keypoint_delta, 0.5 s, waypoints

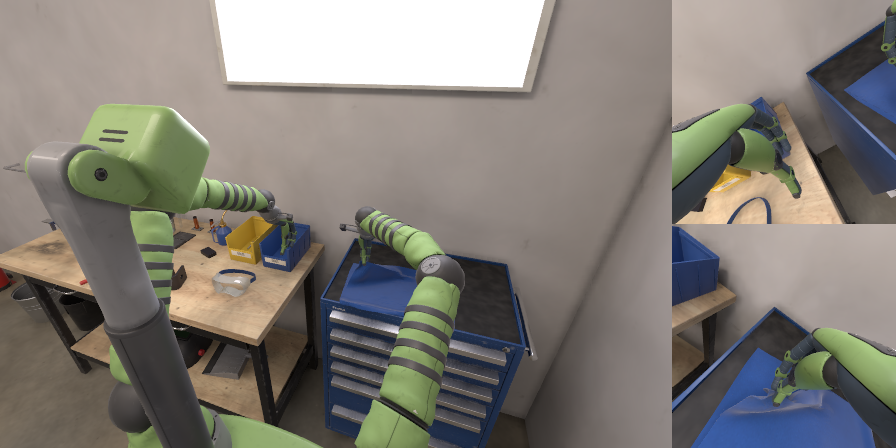R 105 697 993, -1 100 -6, 24 6 97, 0, tips 14 30 147, 23 44 144, 5 43 144. L -196 649 1010, -2 100 -7, -33 -7 -94, 46, tips 15 -10 146, 23 -72 144, 6 -71 144. Camera 1761, 0 48 88, 100 1 0

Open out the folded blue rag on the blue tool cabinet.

R543466381500500500500500500t504531496i495483491m500490495 L579517528506500505498499498t500499500i500499500m500499500
